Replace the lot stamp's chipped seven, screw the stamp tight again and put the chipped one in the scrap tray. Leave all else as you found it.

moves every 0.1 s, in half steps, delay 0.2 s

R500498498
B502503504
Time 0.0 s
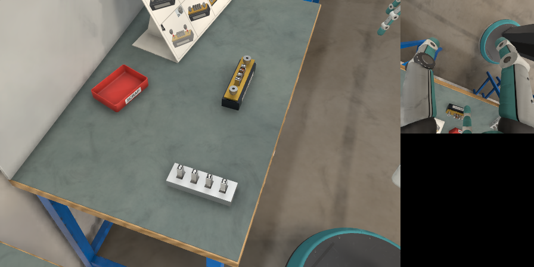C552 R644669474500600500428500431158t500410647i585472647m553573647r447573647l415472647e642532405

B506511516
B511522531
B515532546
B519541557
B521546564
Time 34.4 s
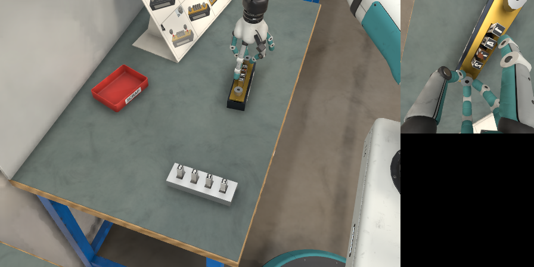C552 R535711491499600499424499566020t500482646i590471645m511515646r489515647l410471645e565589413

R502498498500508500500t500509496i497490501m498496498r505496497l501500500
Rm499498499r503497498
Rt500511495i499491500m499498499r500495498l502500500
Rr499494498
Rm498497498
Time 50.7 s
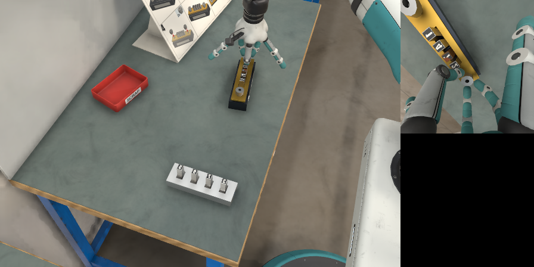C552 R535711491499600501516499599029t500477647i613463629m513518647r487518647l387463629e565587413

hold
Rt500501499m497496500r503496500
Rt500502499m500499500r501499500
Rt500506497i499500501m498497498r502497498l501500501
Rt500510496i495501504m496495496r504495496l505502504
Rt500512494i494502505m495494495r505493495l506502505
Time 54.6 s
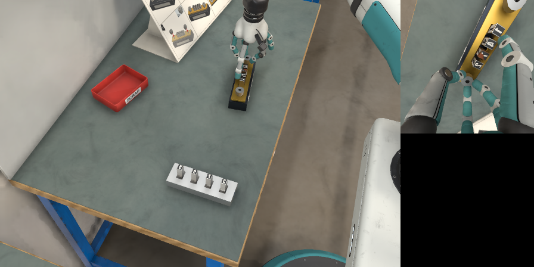C552 R535711491499600499424500565021t500483647i590471645m510515646r489516647l411471645e565589414

hold
R502494496
hold
R502498498
hold
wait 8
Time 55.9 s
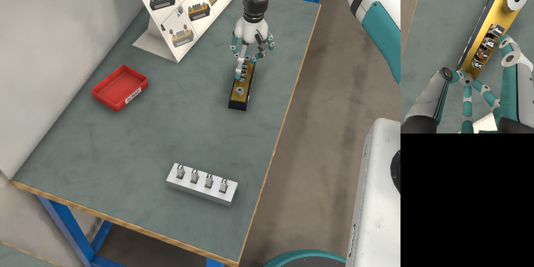C552 R535711491499600499424500565021t500483647i590471645m510516647r489516647l411471645e565589414

R500496496
hold
hold
R502496498
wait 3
Rt500506497m498496498r503495498
Rt500501500m500499500r501499500
Rt500499500m500501500r500501500
Rm500501500r500501500
Rt500499499m501501499r499501499
hold
Rt500496500i502500499m502502500r498502500l498499499
Rt500497500r498502500
Rt500497500i506498497l494498497
Ri514495492m501500500r500499500l486496492
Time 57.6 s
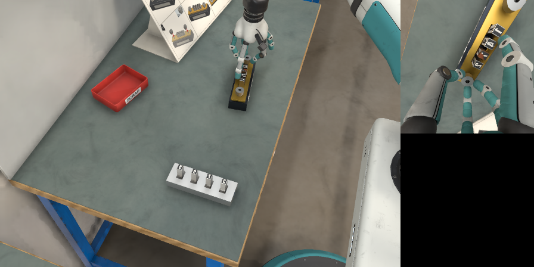C552 R535711491499600499424500565027t500479647i590471644m512518646r487519647l410471644e565589414

Ri515494490l484495490
Ri515495490l485495490
Ri510497492l490497493
Ri507498495l494498495
Rl497499497
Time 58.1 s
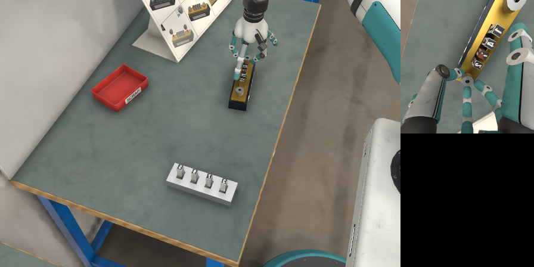C552 R535711491499600499424500565029t500477647i608465633m513518647r487518647l392465633e565589414

Ri503499497
Rl497499497
hold
hold
R502498498500508500500
R500498498500528500500
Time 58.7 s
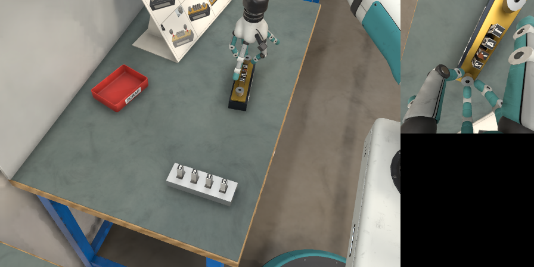C552 R535711491499600499424500565029t500477647i613464629m513518647r487518647l389464631e565589414

R500498498500546500500
R502498498500552500500
R502498498500552500500
R502496498502552500500
R500496498502552500500
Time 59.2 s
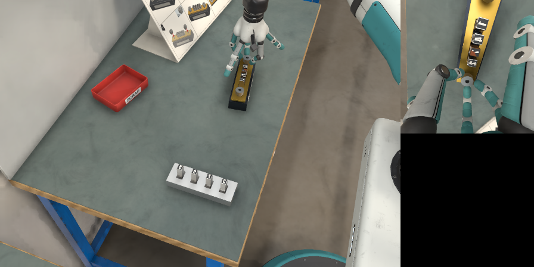C552 R535711491499600499447500585029t500477647i613463629m513518647r487518647l389464631e565589414

R500496496500552500500
R502498496500552500500
R502498498500552502500
R502498498500552502500
R502496498500550500500
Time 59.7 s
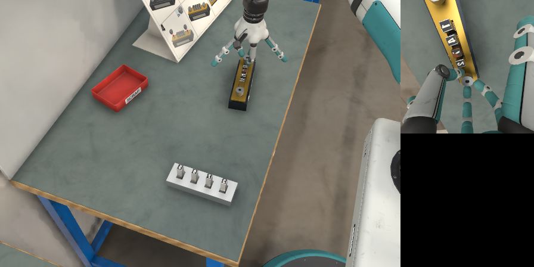C552 R535711491499600500494500600029t500477647i613463629m513518647r487518647l389464631e565588413

R500496498500550500500
R500498498500552500500
R502498498500552500500
R502498498502552500500
R502496498502552500500
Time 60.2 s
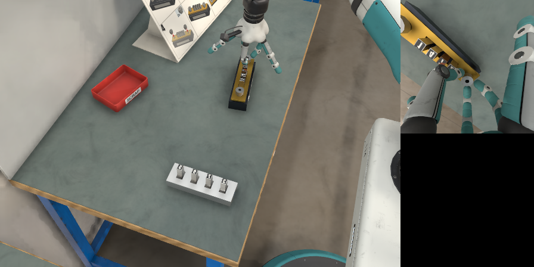C552 R535711491498600501543500590029t500477647i613463629m513518647r487518647l389464631e565588413

R500496496500552500500
R500498496500552500500
R500498498500550500500
R502498498500550500500
R502498498500544500500
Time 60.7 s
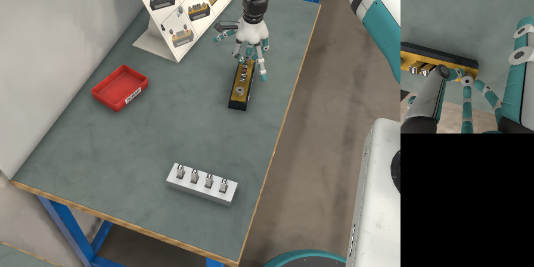C552 R535711491499600502581500559029t500477647i613463629m513518647r487518647l389464631e564587413

R502498496500524500500
hold
R500496498
hold
hold
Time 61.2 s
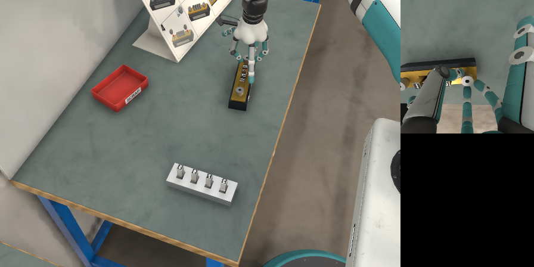C552 R535711491500600502595500532029t500477647i613463629m513518647r487518647l389464631e564587413

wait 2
Rt500503500m498498500r502497500
Rt500505500m497496500r503496500
Rt500505500r503496500l498499498
Rt500506500m497496500r503495500
Rt500502499m499498499r501498499
Rt500505497i497501502m497496497r503496497l501500501
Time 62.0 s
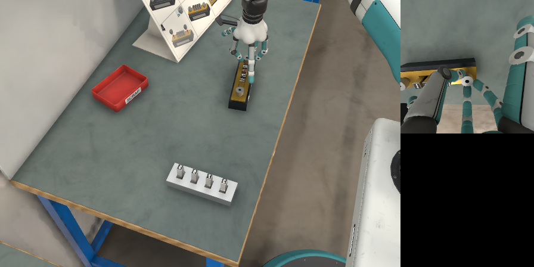C552 R535711491500600502595500532023t500480647i613463629m512516647r489516647l389464631e564587413

Rt500508494i494502505m496494495r505494495l505501504
Rt500509494i494502505m495493495r505493495l508503507
Rt500509495i494502505
Rt500507497i494502505m496495497r504495497l506502505
Rt500506498i494502505m497496498r503496498l506502505
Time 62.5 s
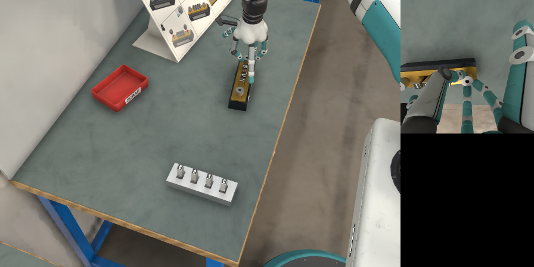C552 R535711491500600502595500532021t500482646i608465633m511515646r490515646l392465633e564587413

Ri494502504l506502504
Rt500506497i494502504
Ri493502504l502500501
Ri493502504l503501502
Ri493502504l504501503
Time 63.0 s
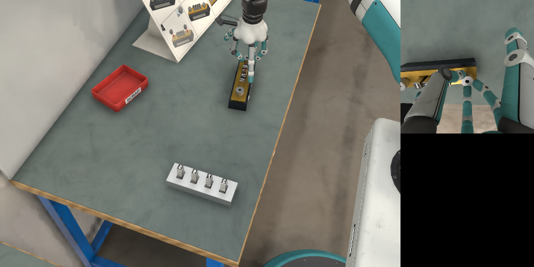C552 R535711491500600502595500532021t500482647i600468639m511516646r489515647l401468640e564587413

hold
Rl501501501
Rl498500499
Rl497499498
hold
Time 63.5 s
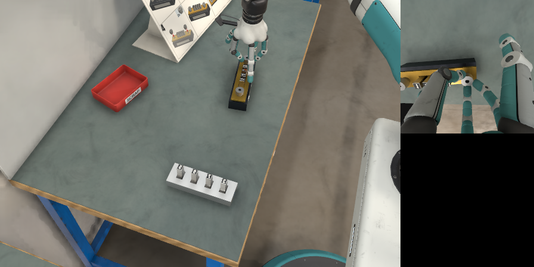C552 R535711491500600502595500532021t500482646i591470644m511516646r489515647l402468641e564587413

Rl498499498
hold
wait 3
R502496498500492500500
R502496498500472500500
R502496498500456500500
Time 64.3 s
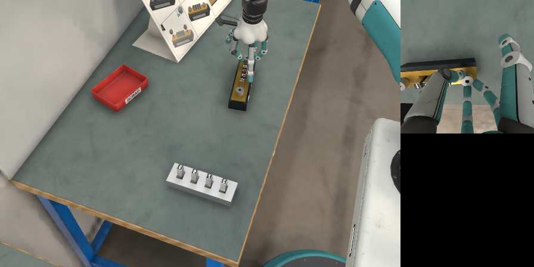C552 R535711491500600502595500532021t500482646i591470644m511516646r489515647l404469643e564587413

R502496498500450502500
R502496498500450502500
R502496498502450500500t500507496i499501500m497494497r505495496
R502496498502458500500t500508496i498501501
R500496498500478500500m497493497l496499497
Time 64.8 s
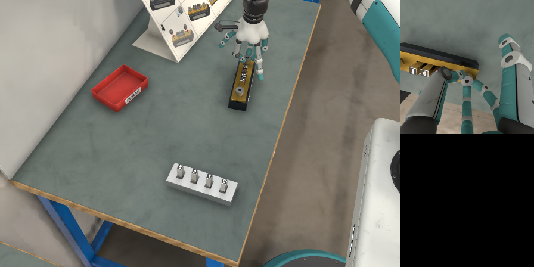C552 R535711491499600501576500565021t500482646i591470644m511516646r489515647l405469643e565587413

Rt500506498m498495498r504497498
hold
Rt500506497l495498497
R502498498i501500499r505496497
hold
R502496498
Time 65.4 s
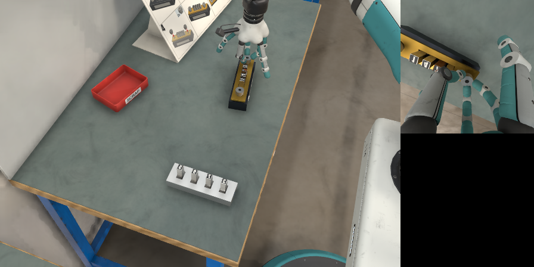C552 R535711491499600501562500579021t500482647i590471645m511516647r489515647l405469643e565587413

hold
R502494498
hold
R502498498i499500501m498494497
Rt500508496m497493496r505496497
hold
Rm497494497
hold
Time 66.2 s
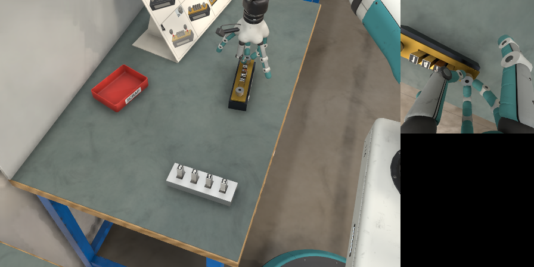C552 R535711491499600501562500579021t500482647i590471645m511515646r489515646l401468641e565587413

hold
hold
hold
hold
hold
Rm496494497r504494497
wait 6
Rt500506497m497496498r503496498
Rt500502499m499499499r501499499l499500500
Rt500499500m501500500r500501500
Rm501501500
Rt500499500r499501500
Rt500499500m501501500l501500501
Rt500498500m501502500r498502500
Rl501500501
Ri505498497r499502500l497499498
Ri513496492m501501500l493498495
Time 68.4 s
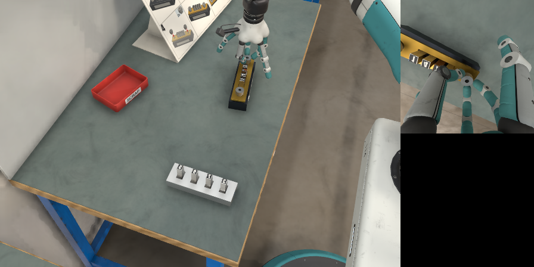C552 R535711491499600501562500579025t500479647i590471645m512517647r488516647l401468641e565587413

Ri513496492r500501500l489497491
Ri513496492
Ri510496493l493498494
Ri509497493l494498494
Ri507498494
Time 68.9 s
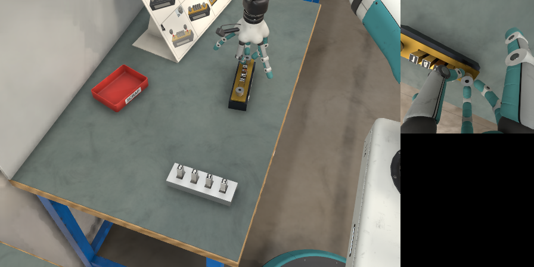C552 R535711491499600501562500579029t500478647i602467638m513518647r487518647l395466636e565587413

Rl493498494
Rl495498495
Ri501499499l495498495
hold
Rl496499496
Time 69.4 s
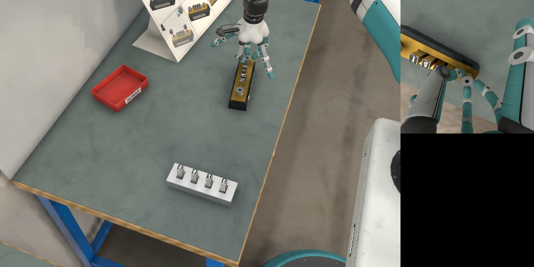C552 R535711491499600501562500579029t500478647i612464630m513519647r487518647l390465632e565587413

R502496496500502500500l496499496
R500496496498510498500
R500496496498526496500
R500498498498554498500
R502498498500580500500
R502498498500590500500
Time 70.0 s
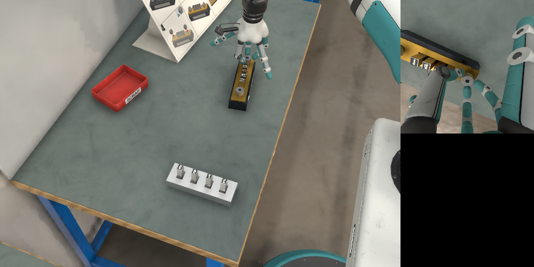C552 R535711491500600500569500572029t500478647i613463629m513519647r487518647l390465632e564588413

R500496496500592500500
R500496496500592500500
R500496498502592500500
R502498500502592500500
R502498498500584500500
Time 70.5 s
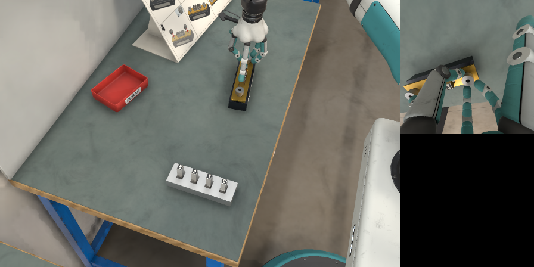C552 R535711491500600499600500498029t500478647i613463629m513519647r487518647l390465632e564588413

R502498498500550500500
hold
hold
Rt500501500m500499500l497499497
Rt500505500m498497500r502497500
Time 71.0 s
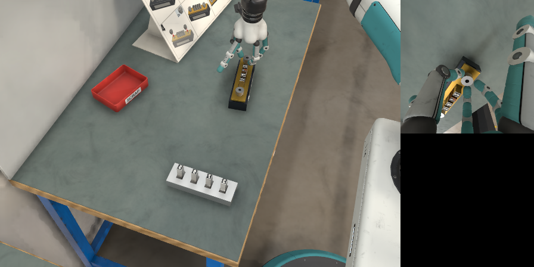C552 R535711491500600500583500444029t500478647i613463629m513519647r487518647l390465632e564589413

Rt500506500m497496500r503496500
Rt500506500m497496500
Rt500501500m497495500r503496500
Rt500503498m498498499r501498499
Rt500507496i499501501m497496497r503496497l498499498
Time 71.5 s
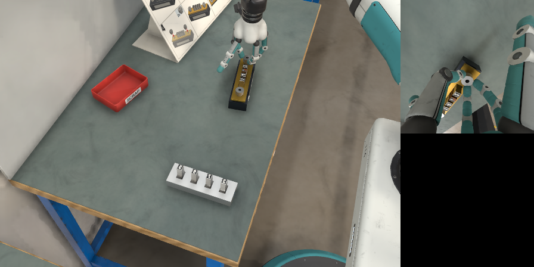C552 R535711491500600500583500444022t500482648i613463629m512516648r489515647l390465632e564589413

Rt500511494i495502504m495494495r504494495l501500501
Ri494502505r505494496l505501504
Ri494502505l506502505
Ri494502505m495494496l506502505
Ri494502505l505502504
Ri494502504l504501503
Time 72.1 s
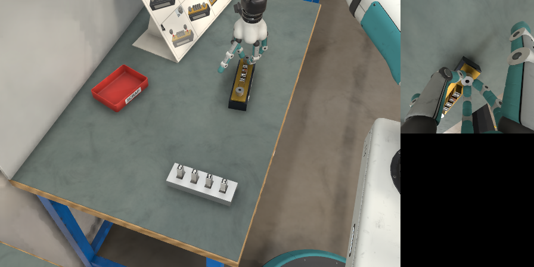C552 R535711491500600500583500444020t500483647i607465634m511515647r489515646l395466636e564589413

Ri494502504
Ri494502504
Ri493502504
Ri493502504
hold
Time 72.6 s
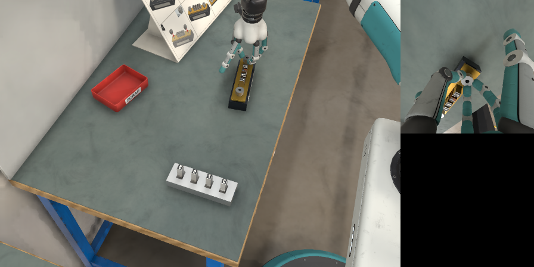C552 R535711491500600500583500444020t500482647i598468641m511515647r489514646l400467640e564589413

R502496496500474500500i496501502
R502496496500432500500
R502496498500408500500
R502496498500400500500i498501501
R500496496500400500500
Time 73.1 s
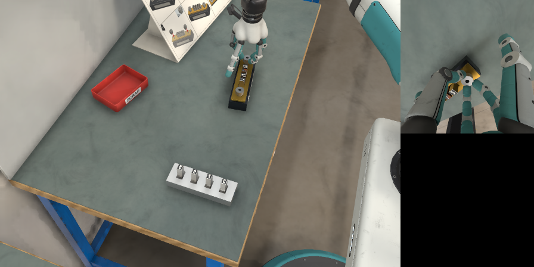C552 R535711491500600500597500475020t500482647i591470644m511515646r489514646l400467640e564588413

R502496496500400500500
R502498498502534500500
hold
hold
hold
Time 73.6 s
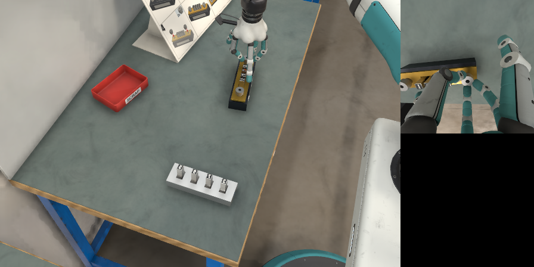C552 R535711491500600500598500520020t500483646i590471645m511515647r489515647l399468639e564588413

hold
Rt500509496i503499498l495499496
Ri505498497
Ri506498497
Ri505498497m494493496r504495497
Ri505498497m495494497l498499498
Rl498498498
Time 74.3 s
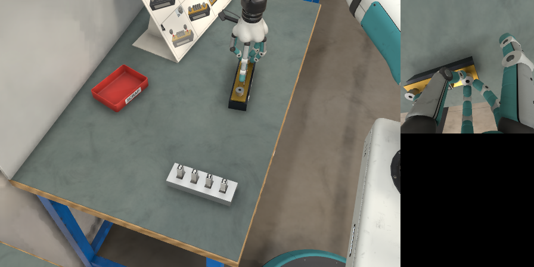C552 R535711491500600500600500507020t500483647i593469643m512515647r489515647l395468636e564589413

Ri504499497
Ri504499497m495494496l499497498
hold
hold
hold
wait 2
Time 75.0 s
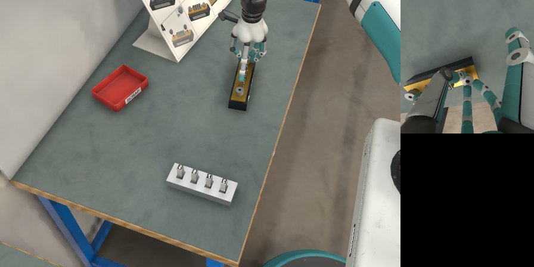C552 R535711491500600500600500507020t500483647i601467638m512515647r489515647l396467637e564588413

R502498498500494500500
R502498500500456500500
R502496500502416500500
R502496498502400500500
R502496498500396500500
R500496500500396500500
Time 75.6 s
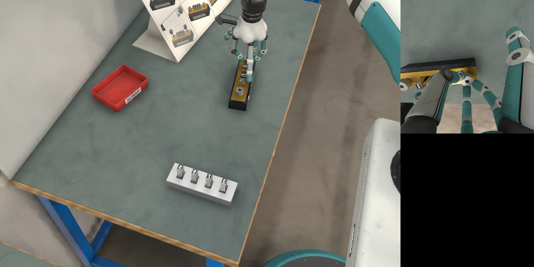C552 R535711491500600500592500539020t500483647i601467638m510516646r488514647l398466638e564589413

R500496500500396502500
R500496500500396502500
R500496500500396500500
R500496500502396500500
R500496500502396500500
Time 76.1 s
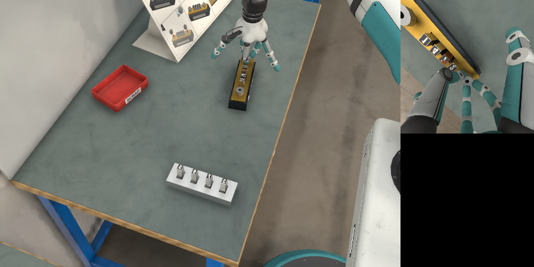C552 R535711491500600500518500598020t500483647i601467638m510516646r488514647l398467638e564589413

R500496500500396500500
R500496500500396500500
R500496500500396502500
R500496498500396502500
R500498498502396500500
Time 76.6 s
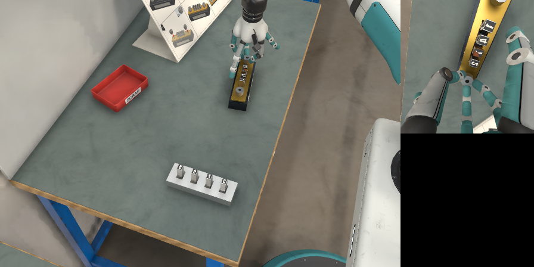C552 R535711491500600500428500569020t500483647i601467638m511515646r488514647l398467638e564589413

R498498500502404500500
R498498498500440500500
hold
hold
hold
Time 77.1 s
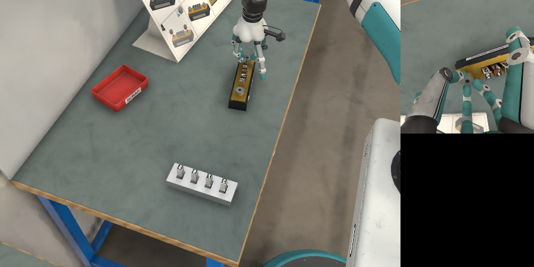C552 R535711491500600500400500491020t500483647i601467638m511515646r489514646l398467638e564589413

Rt500497500i504499497m501502500r499502500l498500498
Ri505498496
R500498498t500497500m501502500
Rt500497500i505498496m501502500r498502500l498499498
Rt500497500i505499496m502502500l498499499
Rt500497500r498502500
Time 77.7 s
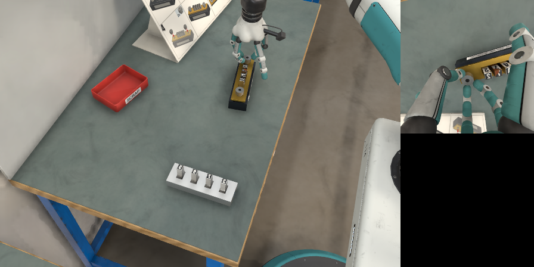C552 R535711491500600500401500490025t500479647i606465634m512517646r488516646l400468640e564589413

Rt500497499i504499497r499503500l498499499
Rm501501500r499503500l498499499
Ri502499498l498499499
Rm500501500
Rt500501500l498500498
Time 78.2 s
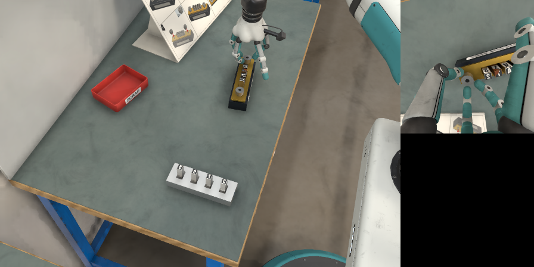C552 R535711491500600500400500490032t500475646i612464630m514519646r486519646l399467639e564589413

Rl498500498
R500496498500506500500i501500500r500499500l489497490
R500494498500542500500t500502499m499498499r501498499l488496490
R502494496500580500500t500505498i499500502m497496498r503496498l491497492
R502492496500598500500t500501500i500500501m500499500r501500500l493497494
R502492498502600500500t500503499i497501502m499498499r502498499l498499498
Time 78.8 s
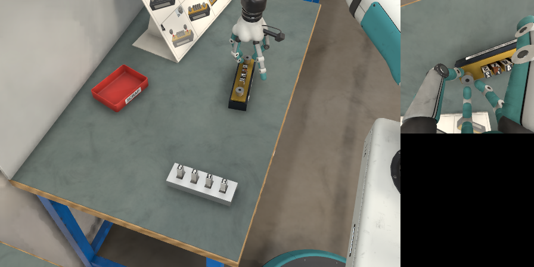C552 R535710491500600500400500504032t500476646i613463629m514519646r486519646l394466636e564589413

R502494498502600500500t500497501i500500499m501502501r499502501l497499497
R500496498500600500500t500498501i502499498m501502501
R500496498500600500500i504499496
R502496498500600500500r499501501
R502496498500600502500
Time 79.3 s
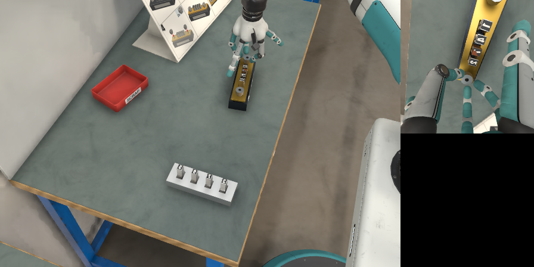C552 R535709491500600500445500583029t500477646i609465633m513518646r487518646l388464630e564588413

R502496498502600502500
R502498498500600500500
R502498496500600500500
R502498496500600500500
R500496498500600500500
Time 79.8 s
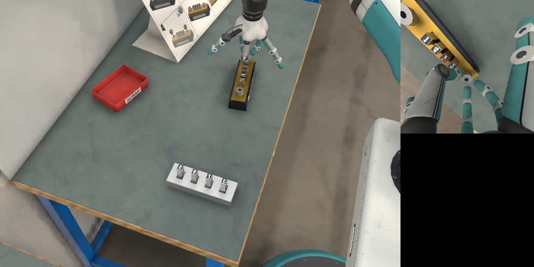C552 R535709491500600500536500593031t500476646i613464629m514519646r486519647l387463629e564587413

R500498498500600500500
R500498498500600500500
R502498496500600500500
R502502496500600500500
R502502498502600500500
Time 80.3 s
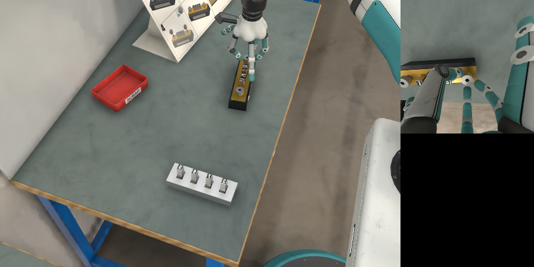C552 R535709491500600500597500524031t500476646i613464629m514519646r486519647l387463629e564588413

R502502498502594500500
R500500498500558500500
R500500496500520500500
hold
hold
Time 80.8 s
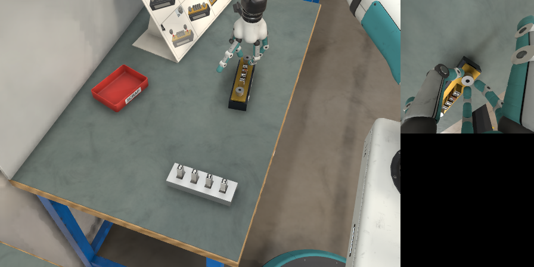C552 R535710491500600500583500445031t500476646i613464629m514519646r486519647l387463629e564588413

R502496498t500503500m499498500r501498500
hold
Rt500503500
Rt500503500m498498500r501498500
Rt500503500r502498500
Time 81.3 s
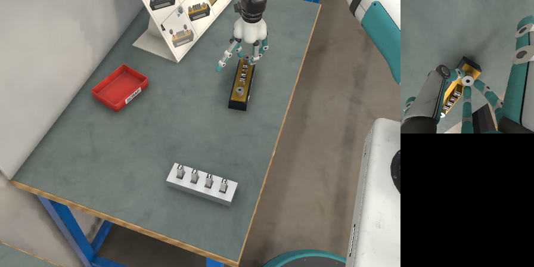C552 R535710491500600500583500444027t500479646i613464629m513518646r487518647l387463629e564588413

Rt500504500m498498500
Rr502498500
Rt500504500r501498500
Rt500504499m499498500r501498500
Rt500504499r501498500
Rt500504499
hold
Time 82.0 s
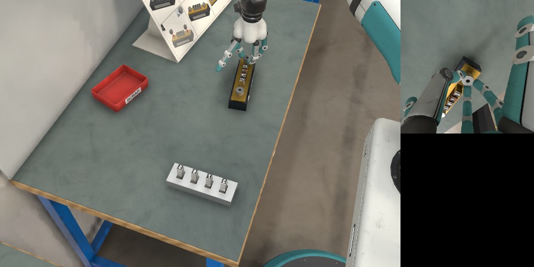C552 R535710491500600500583500444022t500483647i613464629m512516648r489516648l387463629e564588413

R502498498500492500500r501498500
R502498498500456500500
R502500498500418500500
R502498498500400500500
R502498498500398500500
R502498498500396500500
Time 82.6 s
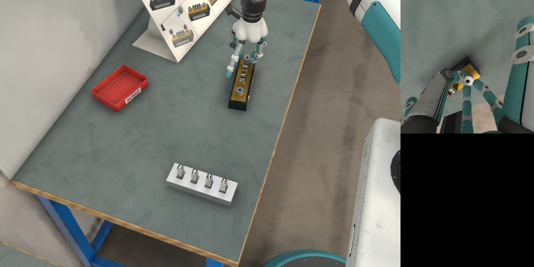C552 R535710491500600500598500483022t500483648i613464629m512517648r488516649l387463629e564588413

R502498498500396500500
R502498498500398500500
R502498500500398500500
R502498500500396500500
R502498498500396502500t500504499
